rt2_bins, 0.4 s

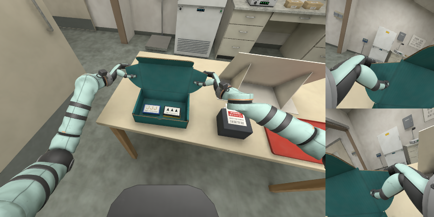R 592 -157 959, 42 84 -34, 91 -40 12, 28, tips 13 19 104, 17 59 105, 3 59 105. L 636 133 960, 15 -93 -34, -99 -12 -11, 26, tips 13 -20 104, 17 -59 105, 4 -57 105. Base. Head 0 45. Camera 154 -1 1332, 59 0 -81, 0 -100 0

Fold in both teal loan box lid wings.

0 128 128 128 128 128 128 206 128 131 128 128 124 128 128 124 128 128 128 128 128 128 128 214 128 124 128 128 132 128 128 133 128 128 128 128 128 128
